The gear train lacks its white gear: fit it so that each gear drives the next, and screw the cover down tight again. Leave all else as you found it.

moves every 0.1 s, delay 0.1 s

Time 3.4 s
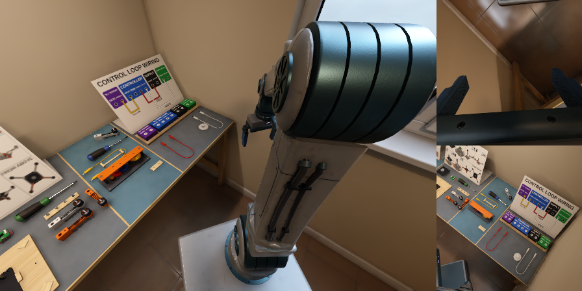C548 R540622363500600499404499470110e529521287

hold
B502500504
B506500514
B511500529
R499500501 B517501545
B522501558
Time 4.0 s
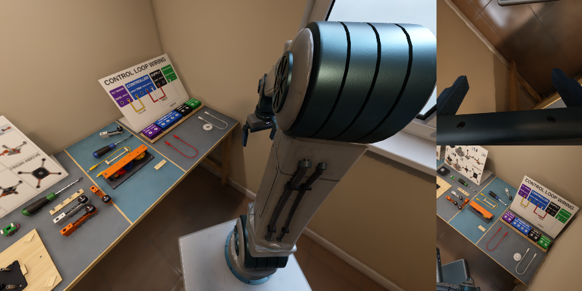C548 R540622363499600499404499470110e529521286

B527502567
R499500500 B529502573
R499500500 B531502577
B531502577
B530502576
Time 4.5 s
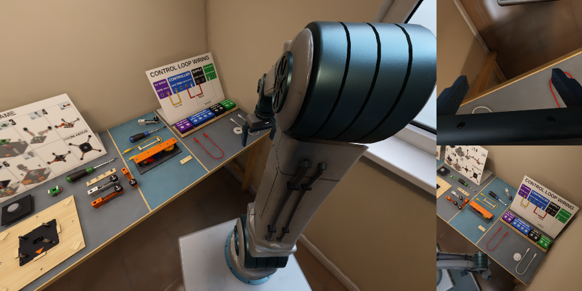C548 R540622363500600499404499470110e530521285

B528502572
B525502563
B521501552
B516501538
R501500499 B511501525
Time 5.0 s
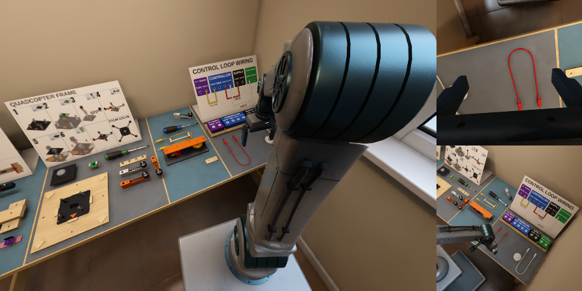C548 R540622363500600499404499470110e529521286

hold
hold
R501499499
hold
hold
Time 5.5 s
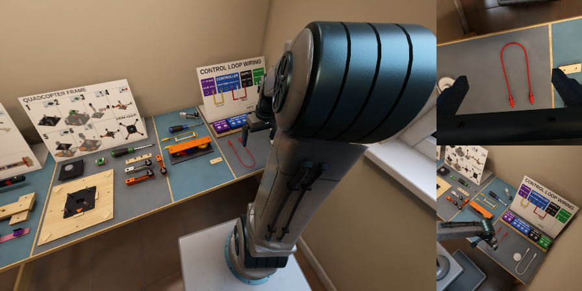C548 R540622363500600499404499470110e529521287

hold
R489501504501516500460 B500500500
R476502509501533500460
R466503512501545500460
R463503514500551500460
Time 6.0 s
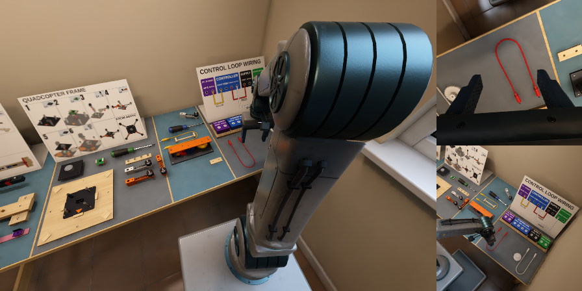C548 R534623365500600500400500500062e528521288

R461503513500554501460
R461503514500554501486
R461503513501554501500
R461503514501554501500
R461503514500555501500
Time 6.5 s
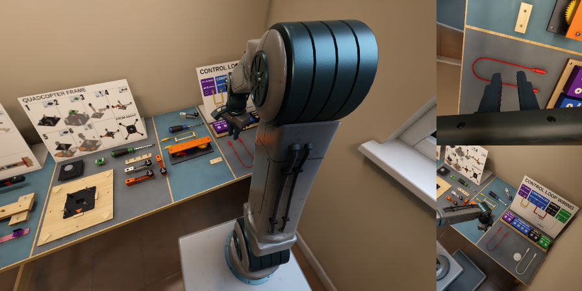C548 R514624371500600500441500581019e524522294

R461503514500555501500
R461503514500554501500
R461503513501554501500
R461503513501554501500
R462503513500553501500
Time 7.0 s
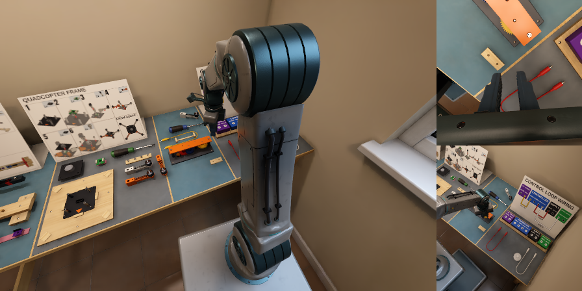C548 R494626379500600500533500594019e516525303

R467503512500547501500
R474502510500538500500
R484501505500523500500
hold
hold
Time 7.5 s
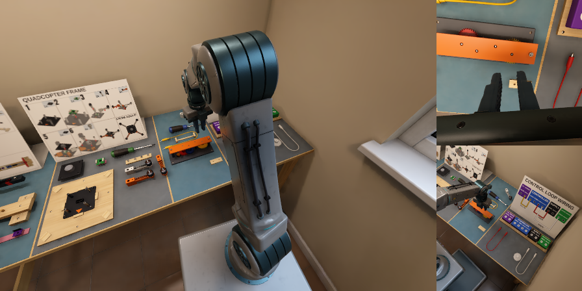C548 R481627383500600499583500555019e508528309

hold
R505511505
R511522510
R517533514501499500500
R518536515
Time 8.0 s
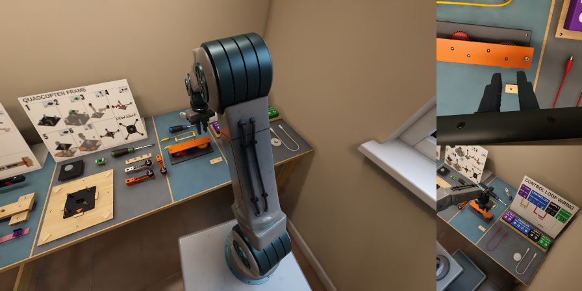C548 R484633386500600500583500555019e507530312

R514531511
R509522508500499500500
R504515503
R502512501
R500508500
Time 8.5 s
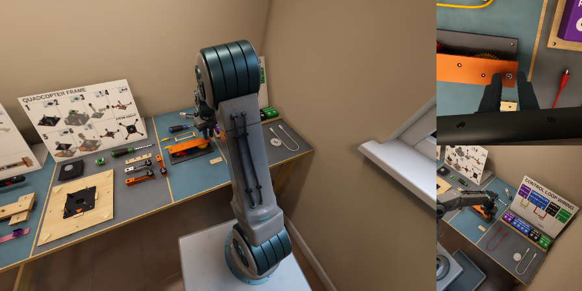C548 R489646390500600500582500557019e505534320

hold
hold
hold
R499499500500500500481
hold
R500499500
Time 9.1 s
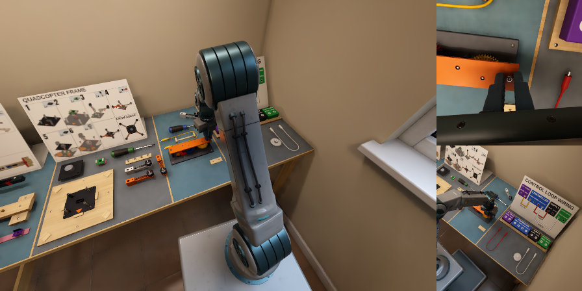C548 R489647390500600500582500557008e505535321

hold
R500499500500497501500
R500499500500478500500
R500499500500457500500
R500499500500446499500
R500499500500444500500
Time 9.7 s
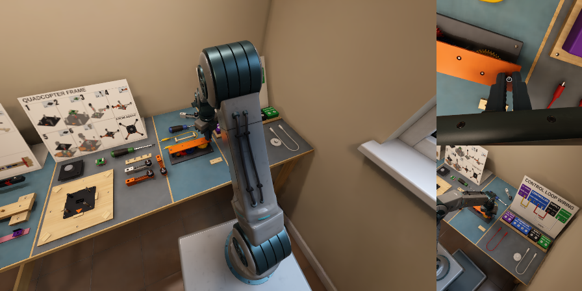C548 R489647390500600500562500578008e507535322

R500499500500444500500
R500499500500444500500
R500499500500444499500
R500499500500444499500e516501505
R500499500500444499500
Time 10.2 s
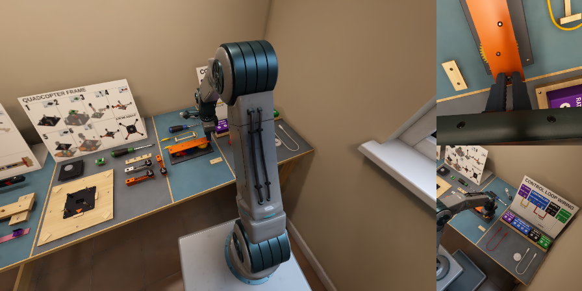C548 R489647390500600500458500591008e515535324

R500499500500444500500
R500499500500444500500
R500499500500444499500
R500499500500444499500
R500499500500444499500
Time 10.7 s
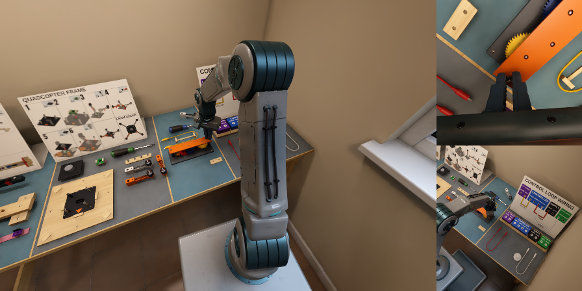C548 R489647390500600500403500524008e520535326

R500499500500444499500e516503507
R500499500500444499500
R500499500500444499500
R500499500500444499500
R500499500500444499500
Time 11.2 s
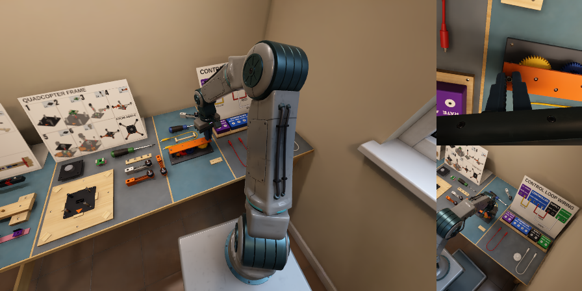C548 R489647390500600500427500431008e528537329

R500499500500444500500
R500499500500444500500e519508508
R500499500500444499500
R500499500500444499500
R500499500500444499500
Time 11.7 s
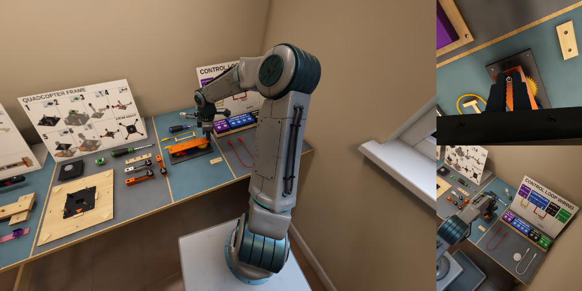C548 R489647390500600500519500402008e536540333

R500499500500444500500
R500499500500448500500e520512509
R500499500500466500500
hold
hold
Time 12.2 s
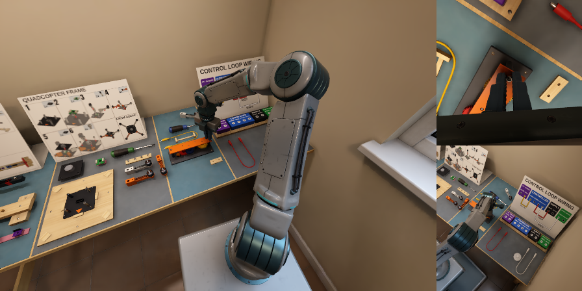C548 R489647390500600500588500452008e545545337

hold
R500499500500522500510
R500499500500544500500
R500500500500556501500
R500500500500557501500
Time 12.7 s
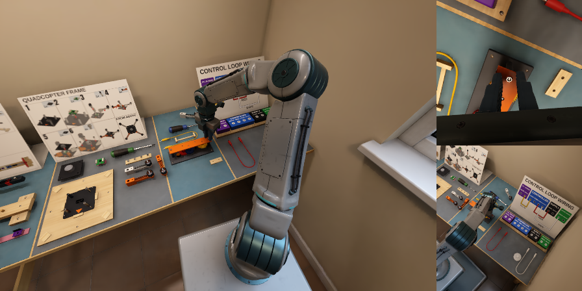C548 R489646390500600500572500430018e542543335

R501500500500556501500
R499500500500556500500
R500500499500556500500e485494494
R500500500500556501500
R501499500500556501500
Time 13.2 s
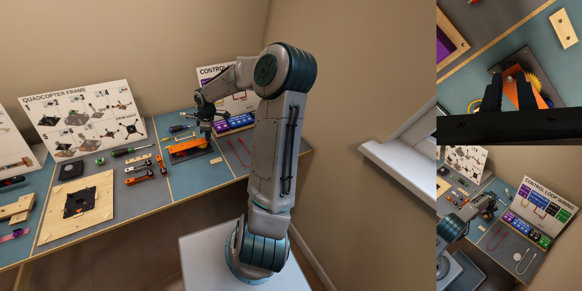C548 R489647390501600500479500402018e533539331

R500500500500556501500
R499500500500556501500
R500500499500556501500
R500499500500556500500
R500499500500556500500
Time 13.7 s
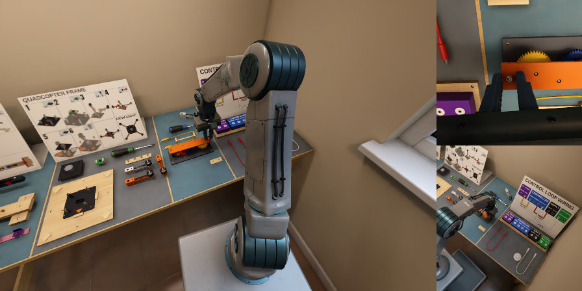C548 R489647390500600500406500465018e525536328

R500500500500556501500
R500500500500556501500
R500500500500556501500
R500500500500556501500e490499496
R500500500500556501500
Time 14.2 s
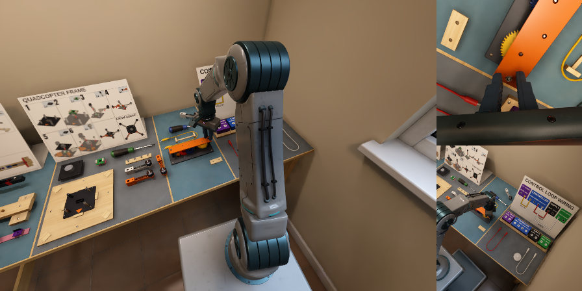C548 R489647390500600500420500560018e517535325

R500500500500556500500
R499500500500556500500
R500500499500556501500
R501500500500556501500
R501500500500556501500
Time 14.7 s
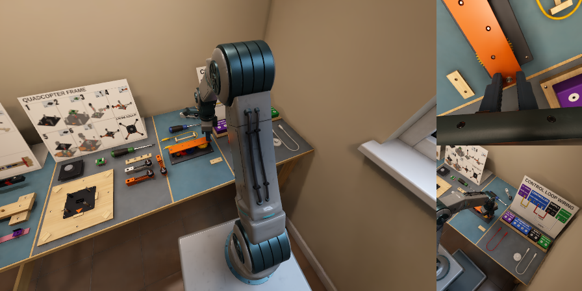C548 R489647390500600500507500600018e511534323

R500500500500556500500
R500500499500552500500
R499500500500533500500e495500498
R500500500500513500500
hold
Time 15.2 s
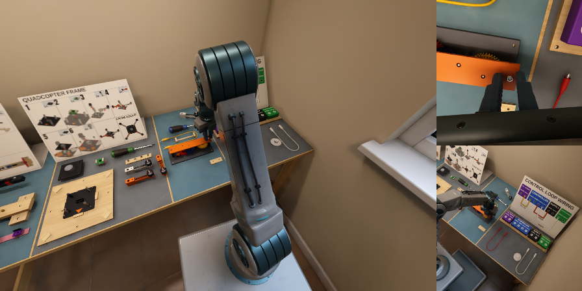C548 R489647390500600500581500558018e505535321

R500500500500500500500
R499500500500500500482
hold
hold
hold
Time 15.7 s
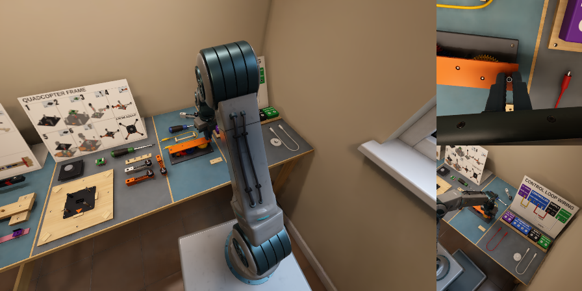C548 R489647390500600500583500556008e505535321

R500499500500496500500
R500499500500478500500
R500499500500457500500
R500499500500446500500
R500499500500444500500
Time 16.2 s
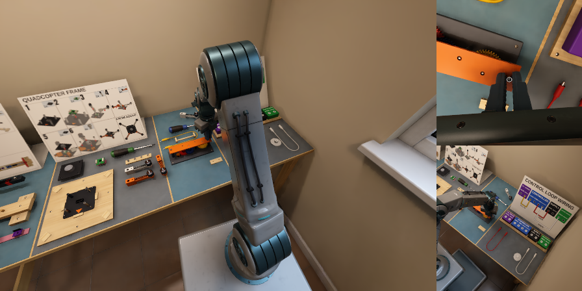C548 R489647390500600500562500578008e507535322

R500499500500444500500
R500499500500444499500
R500499500500444499500
R500499500500444499500
R500499500500444500500e517501506
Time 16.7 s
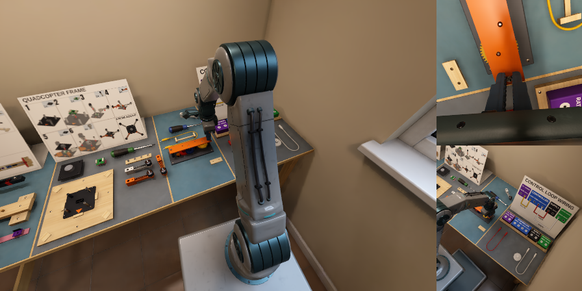C548 R489647390500600500468500595008e513535324

R500499500500444500500
R500499500500444500500
R500499500500443499500
R500499500500443499500
R500499500500444499500
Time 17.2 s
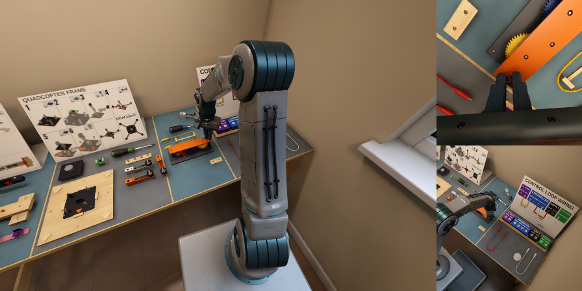C548 R489647390500600500403500524008e521535326

R500499500500444500500
R500499500500444500500
R500499500500444499500e517505507
R500499500500444499500
R500499500500444499500
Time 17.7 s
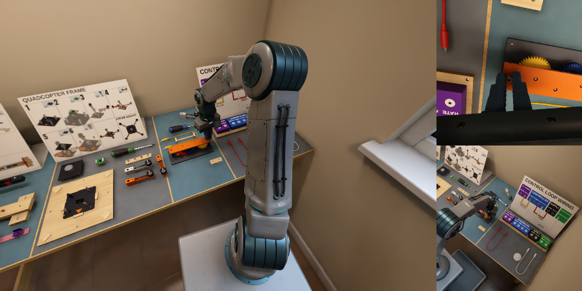C548 R489647390500600500428500431008e528537329

R500500500500444500500
R500500500500444500500
R500500500500444500500
R500500500500444499500e519509509
R500500500500444499500
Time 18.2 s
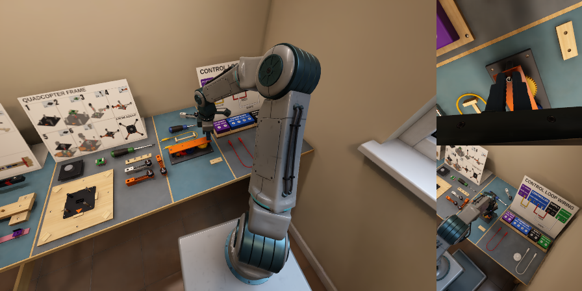C548 R489646390500600500519500402008e536540332

R500500500500444499500
R500500500500444500500
R500500500500444500500
R500500500500447500500e520515510
R500500500500466500500
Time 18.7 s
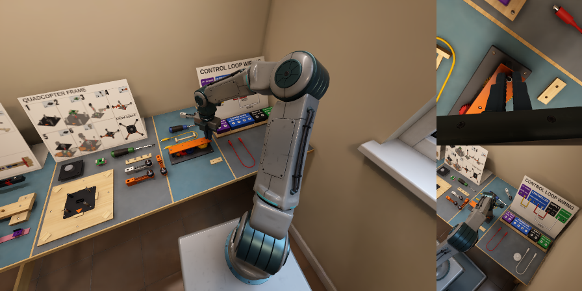C548 R489647390500600500593500463008e546545337

R500500500500487500500
R500500500500498500500
hold
hold
R500500500500522500510
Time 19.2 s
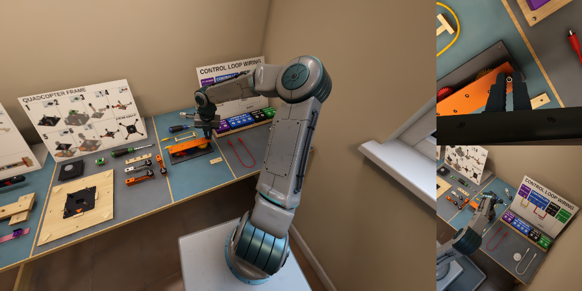C548 R489646390500600500600500493008e549548339

R500500500500545500509
R500500500500556500500
R500499500500556501500
R500499500500556501500
R500499500500556500500
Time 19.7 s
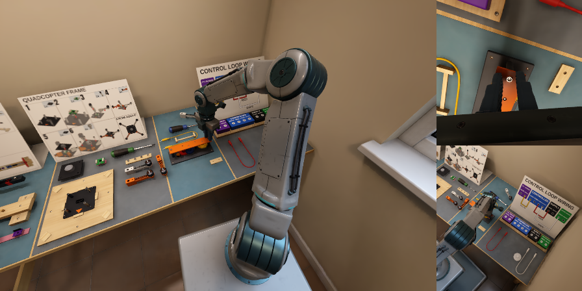C548 R489646390500600500565500424017e542543335

R500500500500556500500e483492493
R500500500500556501500
R501500500500556501500
R500500500500556500500
R499500500500556500500
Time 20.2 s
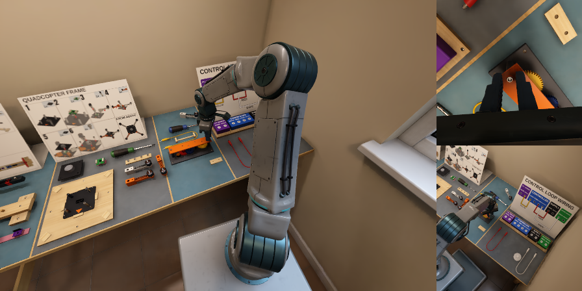C548 R489646390500600500471500404017e533539331

R500500499500556501500
R500499500500556501500
R500499500500556501500
R500500500500556500500e488497495
R500500499500556500500
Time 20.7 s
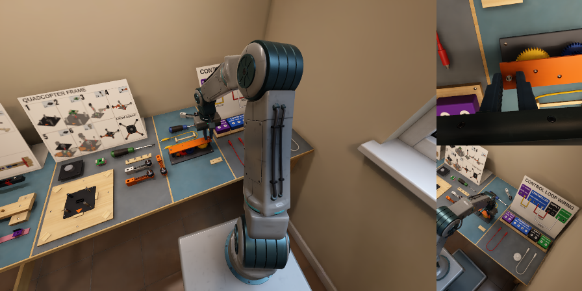C548 R489646390500600500404500473017e524536328

R500500500500557501500
R500500500500557501500
R500500500500556501500
R500500500500556500500
R500500500500556500500
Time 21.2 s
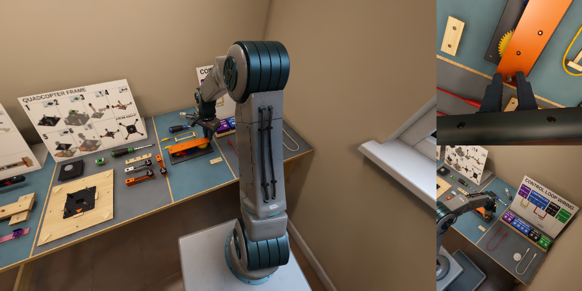C548 R489646390500600500426500567017e518535325

R500499500500556501500
R500499500500556501500
R500500500500556500500
R500501500500556500500e490500497
R500500500500556500500
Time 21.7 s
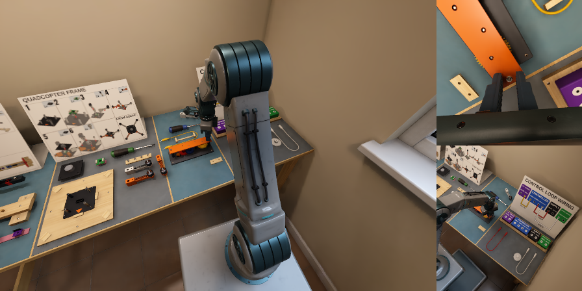C548 R489646390500600500517500599017e510535323

R501500500500556501500
R500500500500552501500
R500500500500534500500
hold
R500500500500502500500
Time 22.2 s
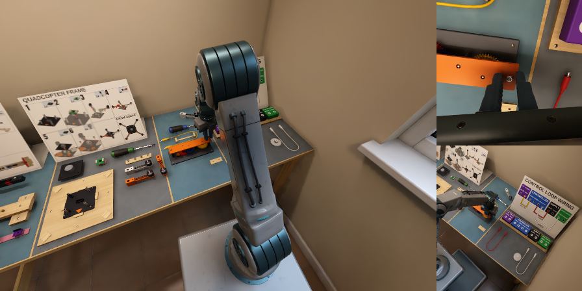C548 R489646390500600500582500557017e505535321

hold
R500500500500500500483
hold
hold
hold
R500500500500487500500
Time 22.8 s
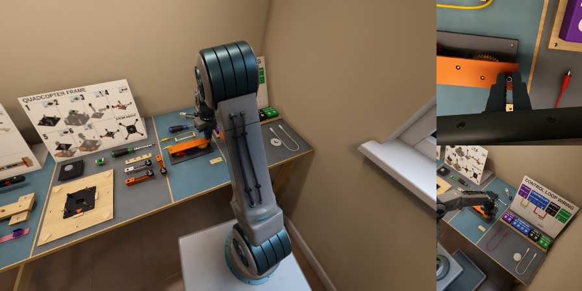C548 R489646390500600500583500556008e505535321

R500500500500465500500
R500500500500448500500
R500500500501442499500
R500500500501442499500
R500500500500442500500
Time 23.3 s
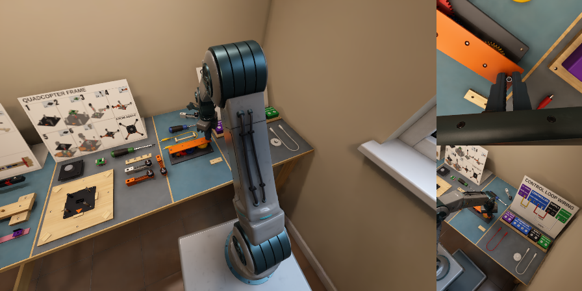C548 R489646390500600501524499597008e510534322

R500500500499442500500e517500506
R500500500500442499500
R500500500500441499500
R500500500500441499500
R500500500499442500500
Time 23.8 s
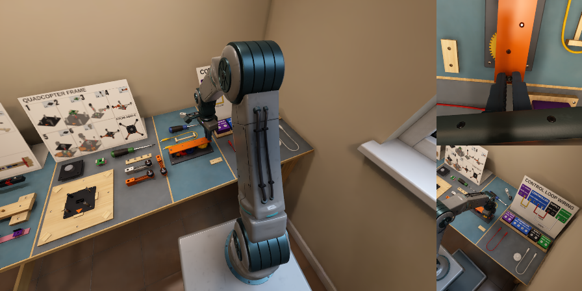C548 R489647390500600500436500577008e516535325

R500500500500442500500
R500500500500442500500
R500500500500441499500e517503506
R500500500500441499500
R500500500500442499500
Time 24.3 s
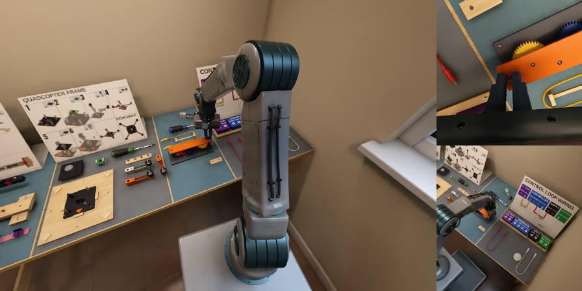C548 R489646390500600500401500483008e523536327

R500500500500442499500
R500500500500441499500
R500500500500441500500
R500500500500442500500e520507508
R500500500500442499500
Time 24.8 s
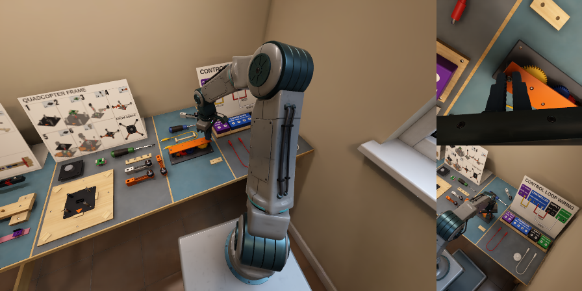C548 R489646390500600500465500406008e531538330

R500500500500442499500
R500500500500442499500
R500500500500441500500
R500500500500441500500e522513510
R500500500500442499500
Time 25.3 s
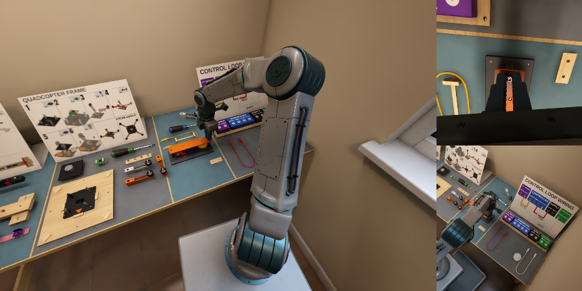C548 R489646390500600500563500422008e541542334

R500500500500454499500
R500500500500476500500
hold
hold
R500500499499522500510
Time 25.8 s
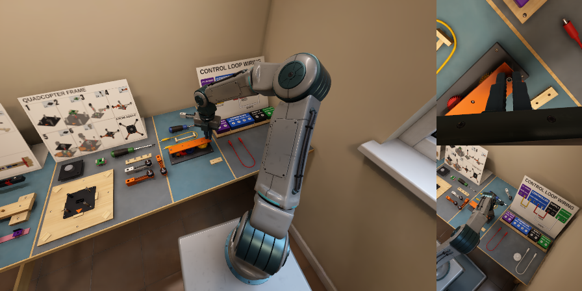C548 R489646390500600501597500475008e547546338

R500500499500543501500
R500500500500554501500
R500499500500555501500
R500500501500554500500e483492493
R500500500500554500500
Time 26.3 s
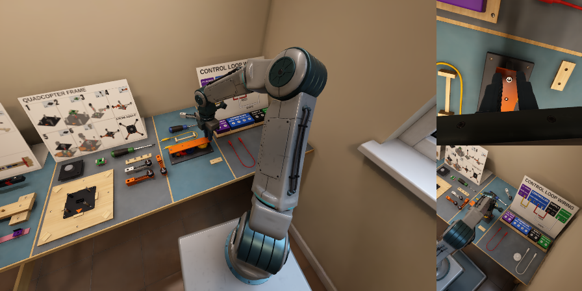C548 R489646390500600500559500419018e540542334

R500500500500554501500
R500499500500554501500
R500499499500554501500
R500500500500554500500
R500500499500554500500
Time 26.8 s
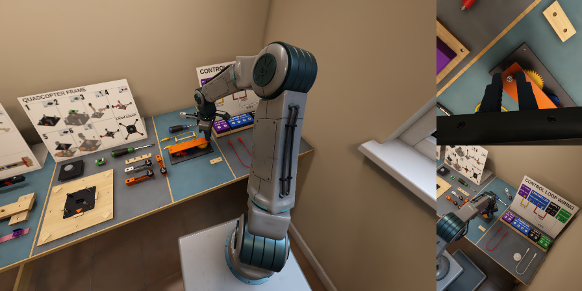C548 R489646390500600500467500405018e532538330

R500500500500554501500
R500500500500555501500
R500500500500555501500e489497497
R499499500500554501500
R500500500500554501500
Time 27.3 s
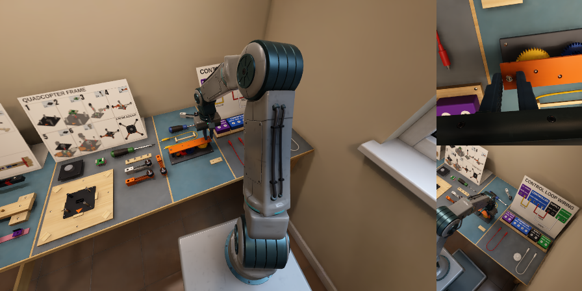C548 R489646390500600500403500474018e524536327

R500500500500554500500
R500500500500554500500
R500499500500554501500
R500500500500554501500
R500500500500554501500
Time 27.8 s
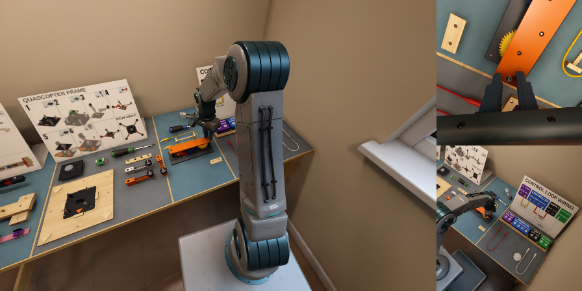C548 R489646390500600500423500564018e517535325

R500500500500554501500
R500500500500554500500
R500500499500554500500e490500496
R500500499500555501500
R501500500500555501500
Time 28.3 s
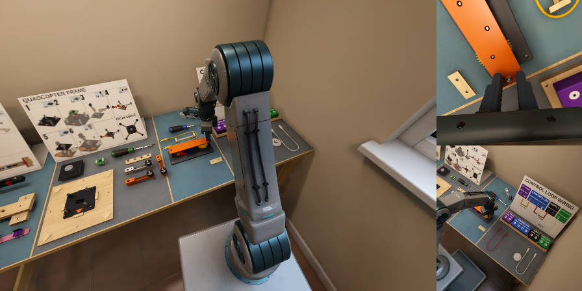C548 R489646390500600500509500600018e511534323

R500500500500554500500
R499500500500550500500
R500500500500533500500
R501500500
R500500500500502500500
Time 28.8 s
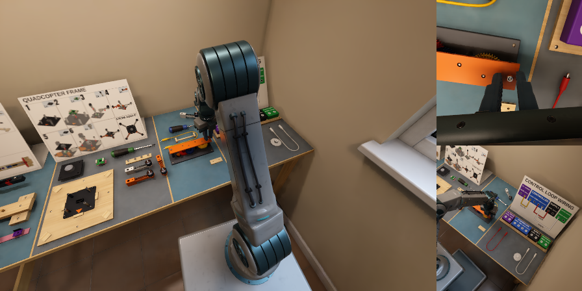C548 R489646390500600500582500558018e505535321

hold
R500500500500500500482
hold
hold
hold
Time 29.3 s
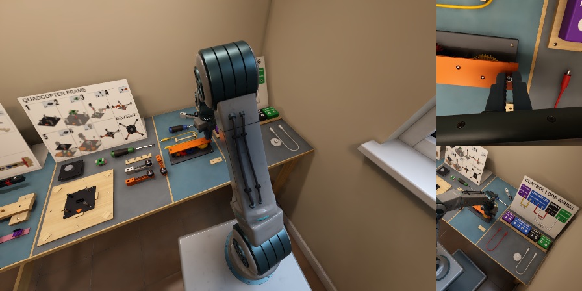C548 R489646390500600500583500556008e505535321

R500500500500488500500
R500500500500466500500
R500500500500450500500
R500500500500444500500
R500500500500443500500
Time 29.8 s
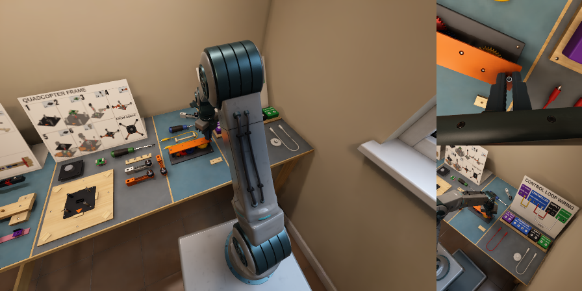C548 R489646390500600500554500584008e507535322

R500500500500443500500
R500500500500444499500e516500505
R500500500500444499500
R500500500500443499500
R500500500500443500500
